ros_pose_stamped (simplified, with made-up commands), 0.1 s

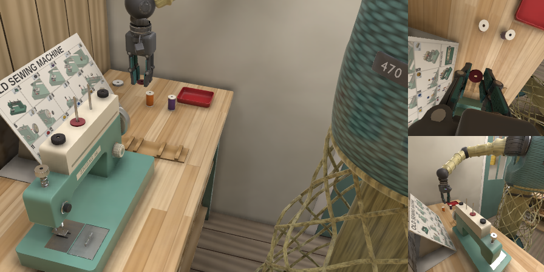R 301 -732 167, 0 1 -100, -78 63 0, 29. Base. Camera 634 266 694, -41 -70 -58, -89 45 9
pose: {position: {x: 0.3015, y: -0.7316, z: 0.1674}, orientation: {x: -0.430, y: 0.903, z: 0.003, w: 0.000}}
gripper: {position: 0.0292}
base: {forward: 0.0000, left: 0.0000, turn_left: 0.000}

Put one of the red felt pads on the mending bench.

pose: {position: {x: 0.2864, y: -0.7538, z: 0.1343}, orientation: {x: -0.430, y: 0.903, z: 0.000, w: 0.000}}
gripper: {position: 0.0237}
